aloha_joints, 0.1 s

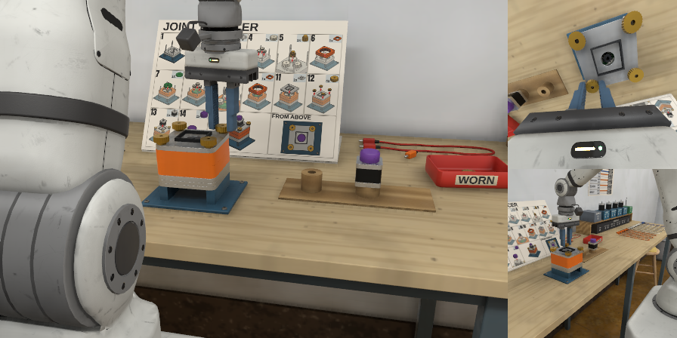R joints -1 17 108 1 55 12, 538 9 120, 0 1 -100, 20 98 1, 23. Torso joints 405. Base. Camera -222 -220 334, 91 21 -35, 22 -97 -1
[-0.015, 0.300, 1.886, 0.012, 0.957, 0.205, 0.21, 0.405, 0.000, 0.000, 0.000]

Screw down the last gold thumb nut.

[-0.015, 0.301, 1.886, 0.012, 0.956, 0.205, 0.33, 0.405, 0.000, 0.000, 0.000]
